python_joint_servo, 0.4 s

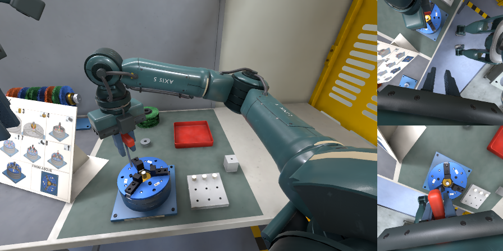R joints 90 33 -76 98 -88 103 58, 464 -128 205, 0 1 -100, 12 -99 -1, 17. L joints 132 17 -99 86 -50 97 -37, 398 31 380, 0 0 -100, -96 27 0, 22. Torso joints 412. Base. Head -37 34. Camera 100 -53 508, 66 -50 -57, -60 -80 0
right.servo_j([1.573, 0.584, -1.333, 1.705, -1.537, 1.800, 1.006])
right.gripper.move(0.017)
left.servo_j([2.308, 0.299, -1.723, 1.508, -0.878, 1.693, -0.643])
left.gripper.move(0.022)
torso.move(0.412)
base.move(0.000, 0.000, 0.000)
head.move(-0.648, 0.602)

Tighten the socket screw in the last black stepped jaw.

right.servo_j([1.571, 0.584, -1.327, 1.670, -1.554, 1.805, 0.338])
right.gripper.move(0.000)
